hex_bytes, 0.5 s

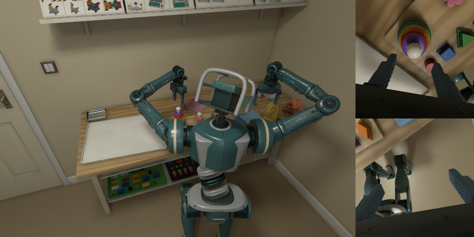R 502 620 1008, 0 100 0, 100 0 -1, 110. L -3 700 1170, 0 100 0, 69 0 -72, 60. Base. Camera 909, -1 59 81, 100 1 0

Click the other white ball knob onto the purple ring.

8008008008008008000007867C87FF800800800169800800800
